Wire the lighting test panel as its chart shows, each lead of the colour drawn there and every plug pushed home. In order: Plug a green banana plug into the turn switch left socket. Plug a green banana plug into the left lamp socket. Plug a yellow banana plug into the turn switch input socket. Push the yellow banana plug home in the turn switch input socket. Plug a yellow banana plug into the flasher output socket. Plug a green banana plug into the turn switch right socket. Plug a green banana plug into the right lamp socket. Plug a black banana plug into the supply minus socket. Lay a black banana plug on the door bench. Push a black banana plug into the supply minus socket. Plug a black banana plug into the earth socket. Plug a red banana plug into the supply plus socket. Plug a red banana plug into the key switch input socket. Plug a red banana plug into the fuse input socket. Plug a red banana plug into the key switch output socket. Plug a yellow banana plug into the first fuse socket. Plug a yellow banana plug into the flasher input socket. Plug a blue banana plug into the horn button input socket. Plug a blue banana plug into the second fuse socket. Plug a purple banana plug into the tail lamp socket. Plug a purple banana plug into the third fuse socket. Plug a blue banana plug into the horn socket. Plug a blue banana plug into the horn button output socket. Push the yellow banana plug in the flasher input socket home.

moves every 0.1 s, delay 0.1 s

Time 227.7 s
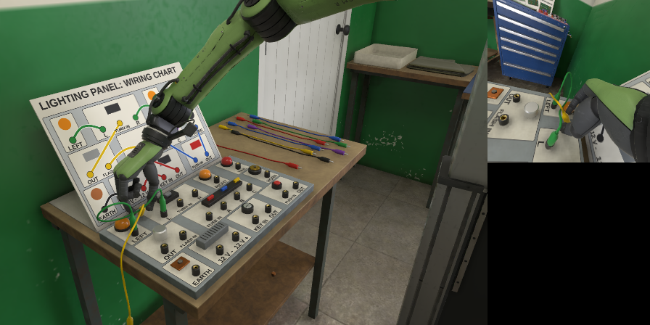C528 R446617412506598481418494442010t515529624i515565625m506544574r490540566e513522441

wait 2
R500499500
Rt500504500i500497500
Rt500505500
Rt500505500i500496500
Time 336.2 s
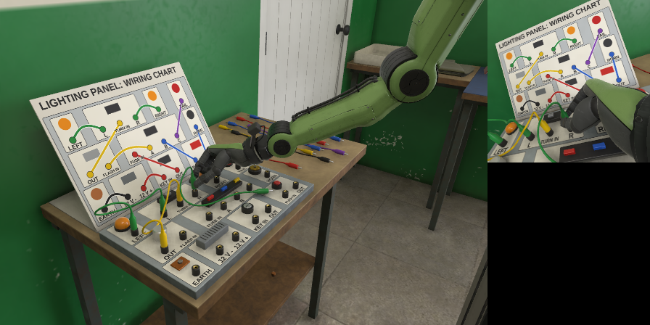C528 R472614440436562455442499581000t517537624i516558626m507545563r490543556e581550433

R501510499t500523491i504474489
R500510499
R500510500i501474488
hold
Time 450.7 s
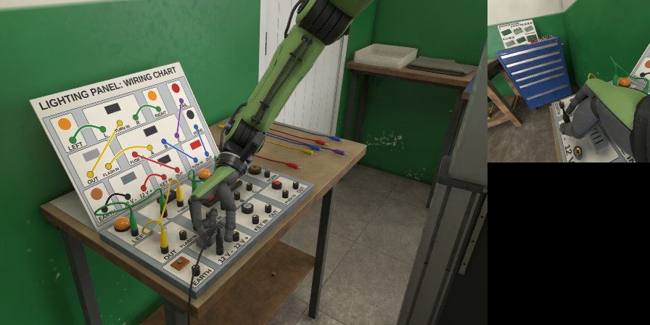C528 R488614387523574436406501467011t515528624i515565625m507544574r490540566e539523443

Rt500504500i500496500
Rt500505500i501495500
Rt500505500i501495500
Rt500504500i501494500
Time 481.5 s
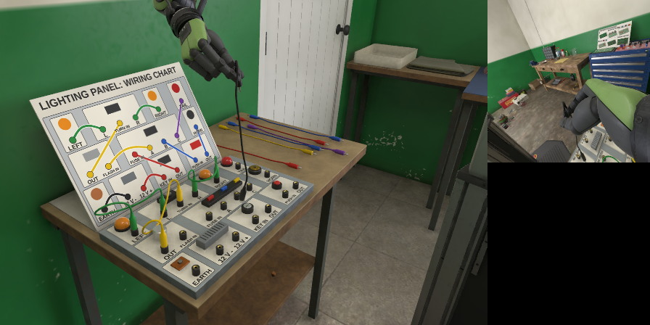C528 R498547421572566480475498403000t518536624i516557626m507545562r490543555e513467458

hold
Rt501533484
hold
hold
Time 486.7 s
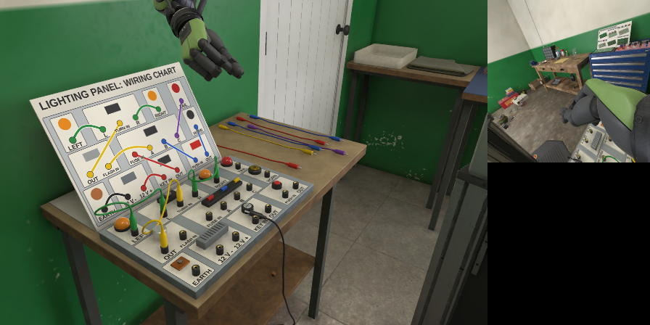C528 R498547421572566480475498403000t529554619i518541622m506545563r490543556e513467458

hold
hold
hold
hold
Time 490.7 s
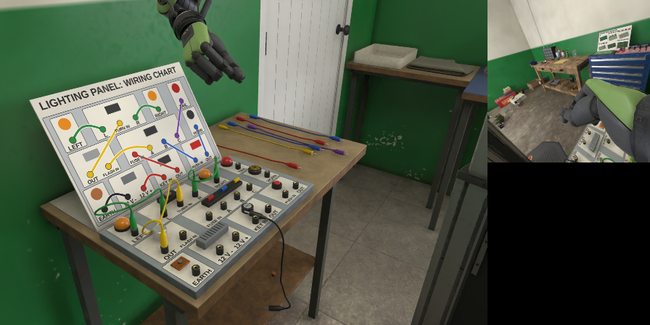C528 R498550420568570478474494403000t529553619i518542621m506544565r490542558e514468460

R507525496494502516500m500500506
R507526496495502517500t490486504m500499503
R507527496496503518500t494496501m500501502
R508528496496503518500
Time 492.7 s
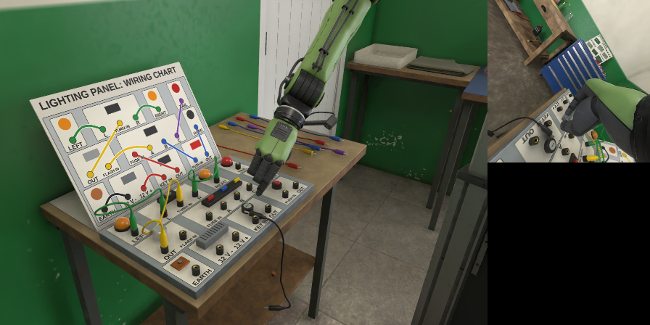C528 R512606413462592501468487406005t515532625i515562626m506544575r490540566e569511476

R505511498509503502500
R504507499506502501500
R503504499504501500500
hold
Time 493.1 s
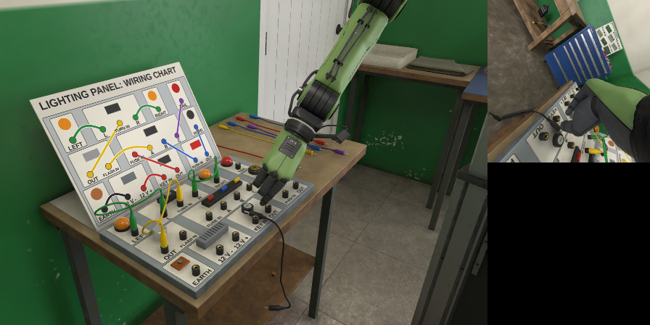C528 R514611413459590515463499407005t515532625i515562626m506544575r490540566e577518472

hold
hold
R500503500500501500500
R499507500500501501500
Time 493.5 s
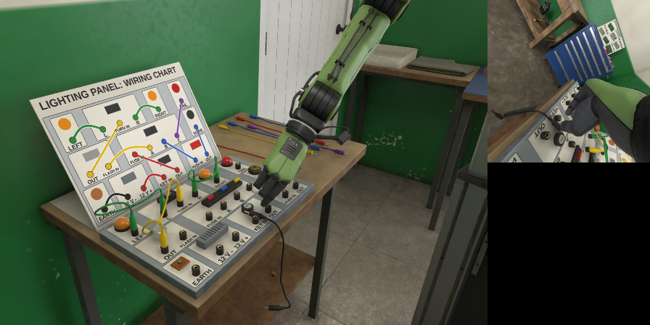C528 R514611413459589517462500407005t515532625i515562626m506544575r490540566e577519472

R499513500500501502500
R499518500501501503500
R500519500
R500516499501501502500
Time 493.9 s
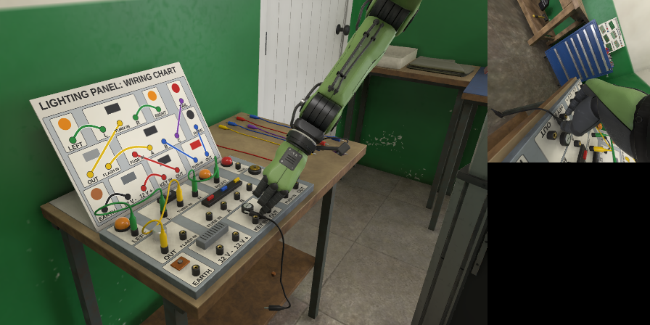C528 R514618413456588518461500408005t515532625i515562626m506544575r490540566e581524468

R501512499
R501509500501500501500
R500505500
R500502500
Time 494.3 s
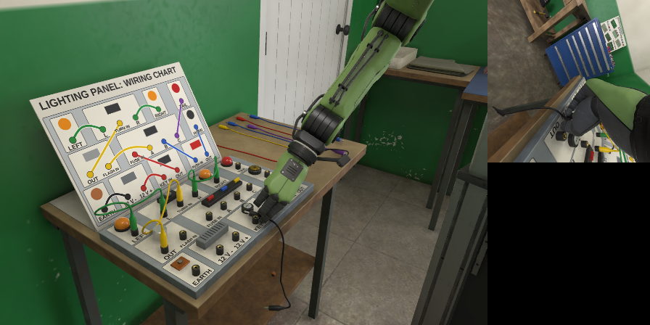C528 R514622413455587519461500408005t515532625i515561625m506544575r490540566e583528463

hold
R500502501
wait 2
R500503501500500500500
R500504501t501506500i500497501
Rt501507500
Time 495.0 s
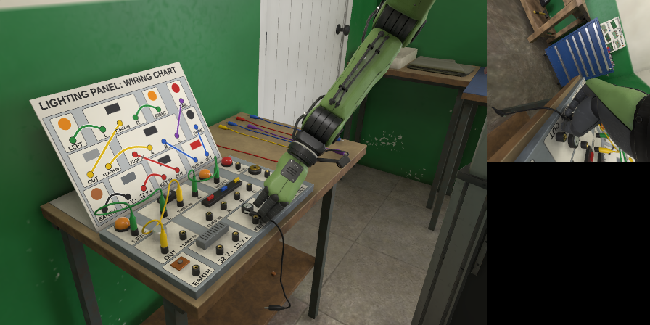C528 R514622412454587519461500408005t514531625i516560625m506544575r490540566e583529463

Ri500497501
Rt501506500i501495500
Rt501507500i501494500
Rt501505499i501496499
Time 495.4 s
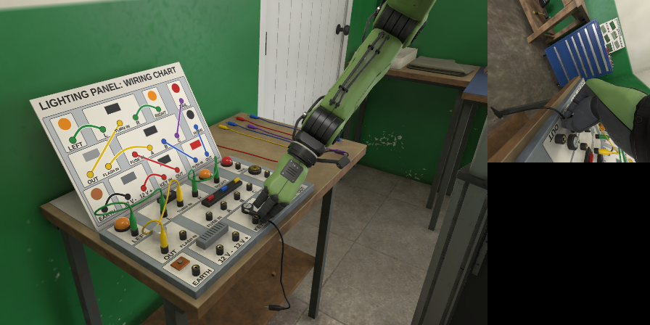C528 R513622412454587519461499408000t514537625i516555626m506544575r490540566e583529462

Rt502512496i502489496m500500498r500500499
Rt502511496m500500497r500500498
Rm500500497r500500497
Rt502513497i501491497m500500497
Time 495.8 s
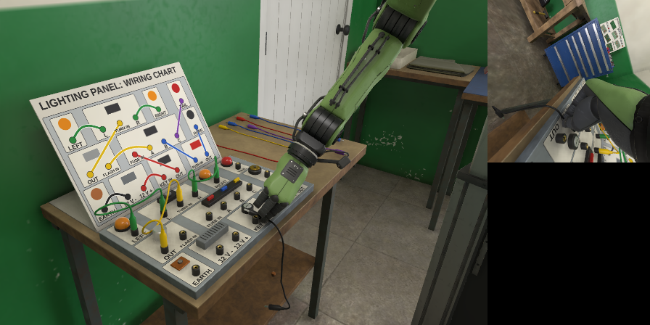C528 R513622412454587519461499408000t513538625i517551625m506544572r490541564e583529462

hold
hold
hold
hold
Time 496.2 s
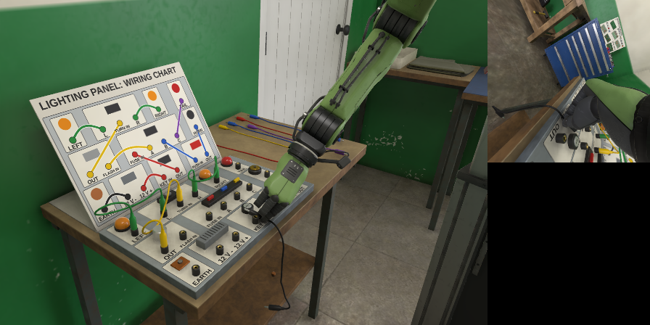C528 R514622412454587519461499408000t513539625i517552626m506544570r490540563e583529462

hold
R500503503
R500501503
R500499503
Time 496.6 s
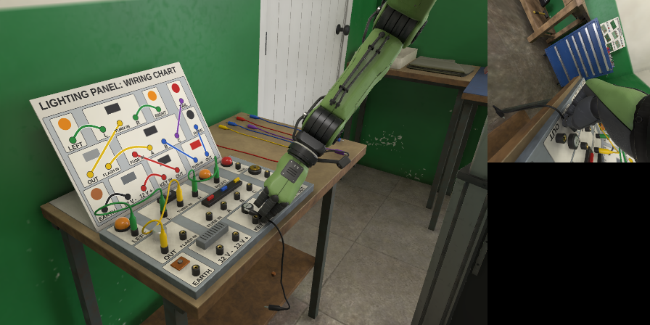C528 R514622412454587519461500408000t513540625i517552626m506544570r490540563e583529462

R499496503500500499500
R499494502i502490497m500500499r500501499
R500492501499500499500
R500492500r500501498
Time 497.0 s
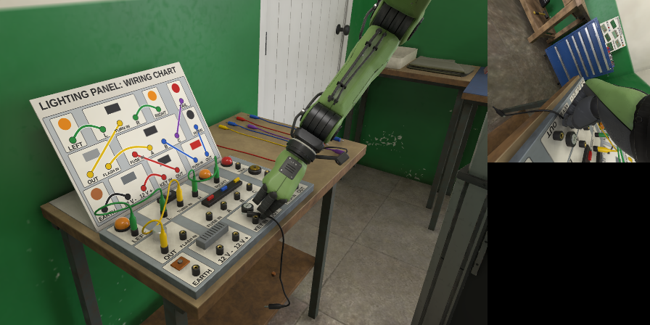C528 R513621413455587519461500408000t514540625i517552626m507544569r490541562e583528464

R500493499m500500498r500500498
R499495500r500500498
R499497500500500500500m500500498
Rr500500499
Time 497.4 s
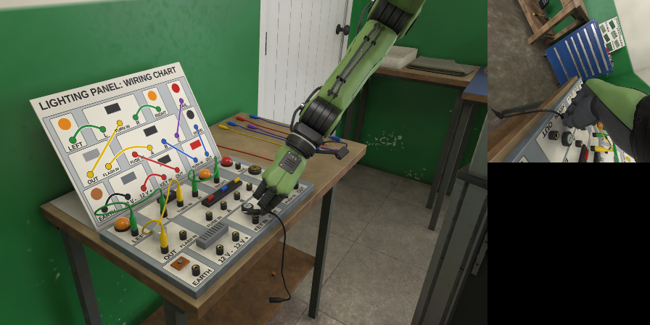C528 R513618413456588519461500408000t514541625i517552626m507544567r490541560e581525466

hold
Rm500501499
hold
hold
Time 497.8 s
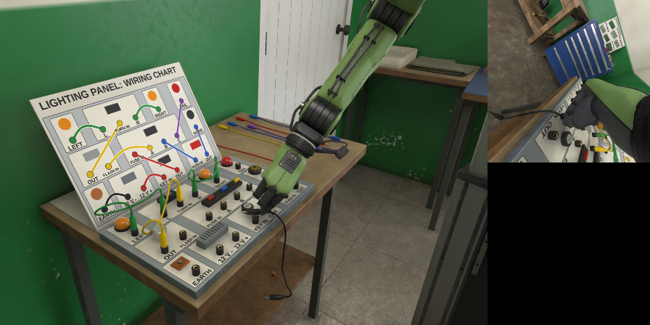C528 R513618413456588518461500408000t514541625i517552626m507544566r490541559e581525466

hold
hold
R500499501
hold
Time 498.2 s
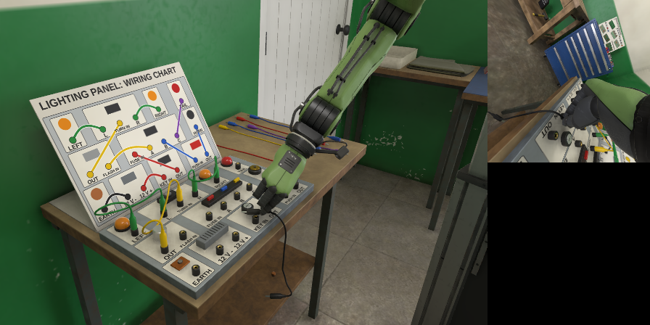C528 R513618413456588518461500408000t514541625i517552626m507545566r490541559e581525466

R501500500
hold
hold
hold
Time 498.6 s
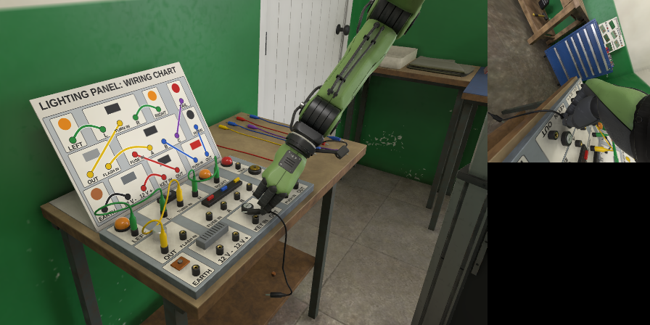C528 R513618413456588518461500408000t514541625i517552626m507545566r490541559e581525467

hold
hold
hold
hold
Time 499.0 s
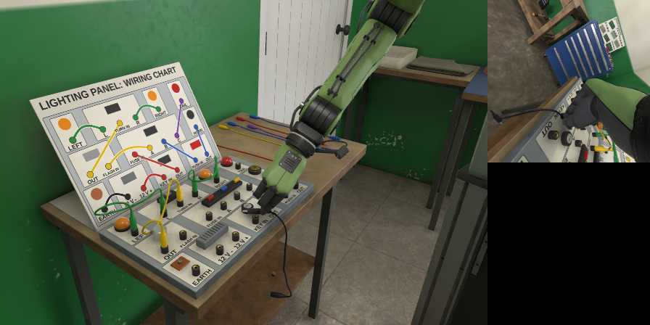C528 R513618413456588518461500408000t514542625i517552626m507545566r490541559e581525467

hold
R498499500
R496499499501499501500
R493499497501498503500
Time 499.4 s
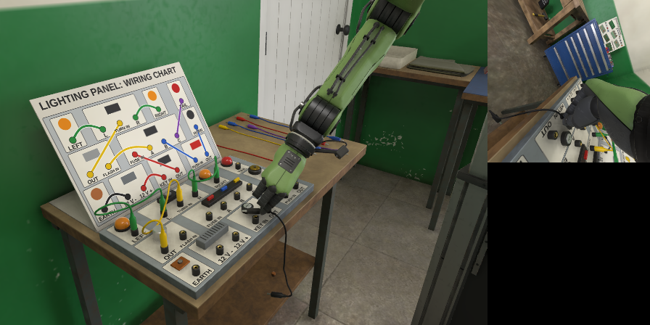C528 R513618413456588519461500408000t514542625i517552626m507545566r490541559e581525467

R490498496501497504500
R489498496501497504500
R489499497502497504500
R489499497502497504500
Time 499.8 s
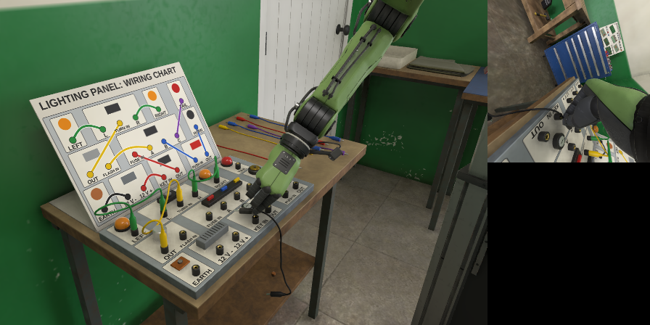C528 R508617412450585518465500406000t514542625i517552626m507545566r490541559e579526466

R488499496502496505500
R489501496502497505500
R490504497501497504500
R492506499501498504500
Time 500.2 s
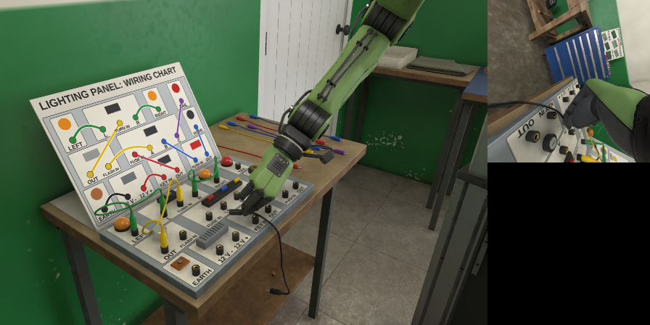C528 R503617410444581518470500405000t514542625i517552626m507545566r490541559e578528464

R494508500501498504500
R496509500501499503500
R499509500r500501499
R500507500501500501500
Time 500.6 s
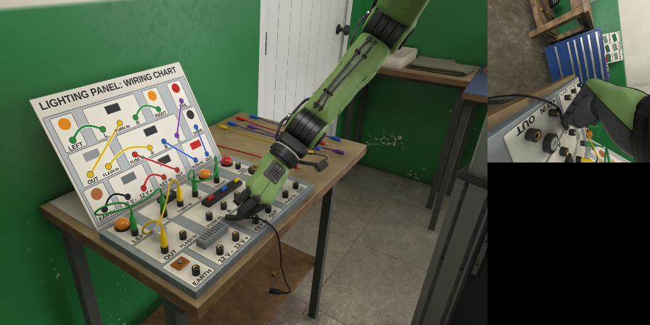C528 R501621410440578518472500404000t513543625i518550625m507545566r490541559e578531460

R499505500
R499505501500500501500
R499505501m500499501r500499501
R499505502500500500500
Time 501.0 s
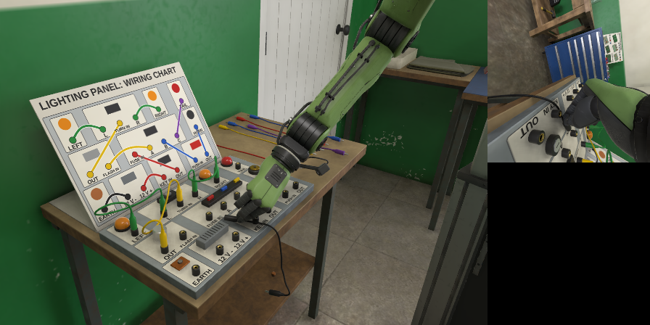C528 R501622410438577518472500404000t511543624i518549625m507545566r490542558e578533458

Rm500499502r500499502
hold
hold
Rt505509498m500500501r500500501
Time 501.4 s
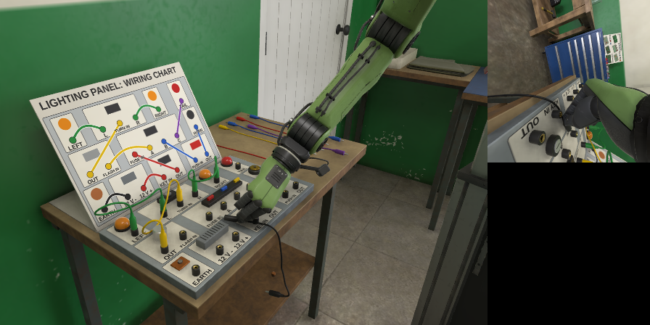C528 R501622410438576518473500404000t510543624i518548625m507543568r490541560e578533458

hold
R498503502t505506498i500496498m500500502r500500502
R498501503t505503499i499500500m500500504r500499503
R498501503t504493500i498511501m500500505r500499505
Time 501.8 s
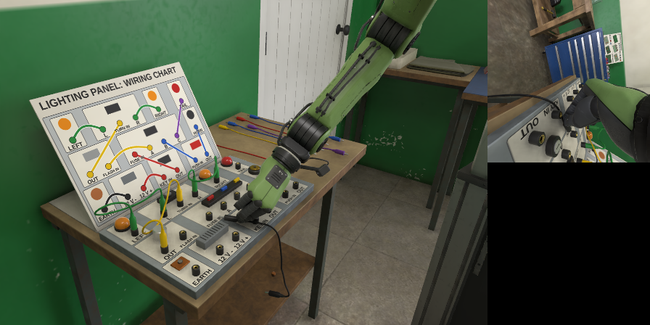C528 R501622410438576518472500404000t510542625i517548624m507543569r490541562e578534458

Rt504491500i498512501
R501501502t505491500i499513500
Rt505492500i499505500
Rt505494500i500501500
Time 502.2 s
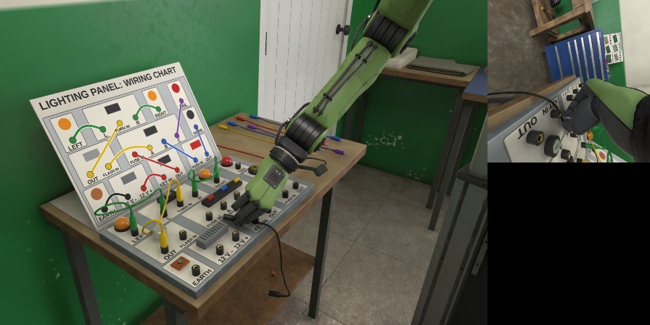C528 R500622410438577517473500404001t513535624i516560625m507543574r490540566e578533458

Rt503497500
R501500501t500501500i500499500
R501500501500500500500t498502500
hold
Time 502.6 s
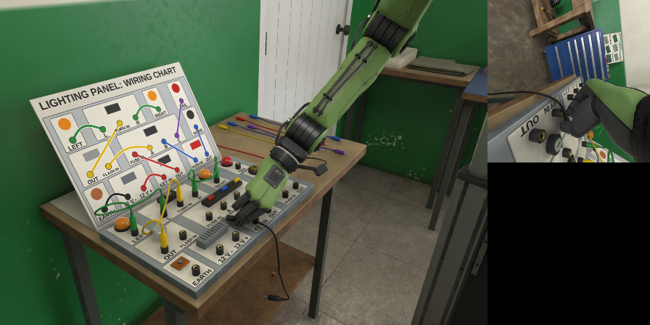C528 R500622410439577517473500404005t517532624i516560625m507543574r490540566e578533458

R500499499t499500500i500499500
Rt500507498i501491497m500500499r500500499
Rt501514496i503484495m500500497r500500497
Rt501511497i502489496
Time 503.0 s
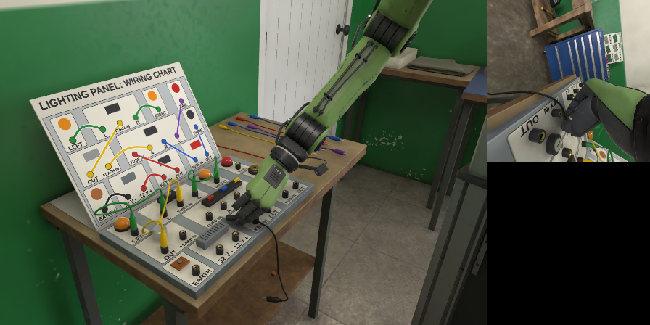C528 R500622410439577517473500404002t515534624i516558625m507543573r490540566e578533459

Rm500500497r500500497
Rt500503499i500497499m500500497r500500497
Rt500501500i500499500m500500497
Ri500500501m500500497r500500497
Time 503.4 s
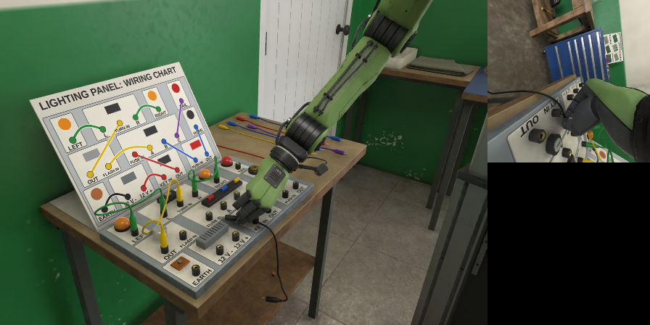C528 R500622410439577517473500404000t515537623i517554624m507544569r490540562e578533459

Rt500501500m500500497r500501498
Ri500499500m500500499
Rr500501500
Ri500498499m500500501
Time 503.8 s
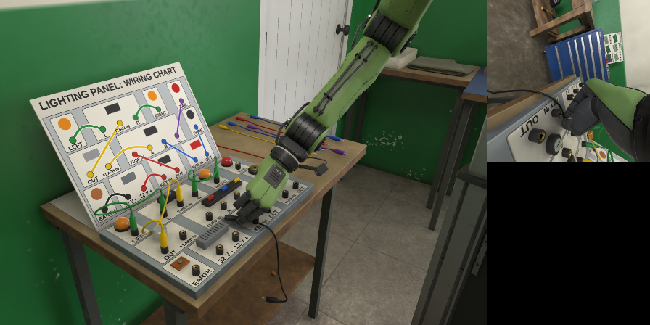C528 R500622410439577517473500404000t515537623i516555625m507544567r490541559e578533459

Rr500500501
Rt500499500i500502500m500500502r500500502
R499500501500499501500t500495501i499508501m500500505r500499505
R498499502500498502500t500492501i499510501m500500505r500499505
